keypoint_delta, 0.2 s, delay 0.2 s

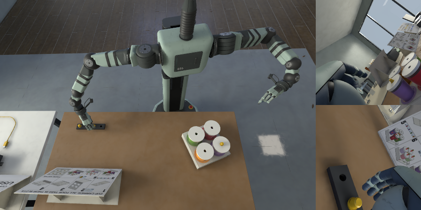R -502 1060 448, 1 100 0, 44 0 -90, 37, tips 13 15 105, 18 64 105, 4 64 105, -11 64 102. L 532 849 473, -50 78 -38, 62 62 48, 61, tips 13 11 103, 13 -89 104, 6 -36 62, -8 -34 56. Base. Camera 1106, -4 87 48, 100 5 0

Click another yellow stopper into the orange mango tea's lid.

R498515498505500491496501510t500508499i500494499m500495500r500495500 L500500499496497499502503503t501499500m500500500r500500500
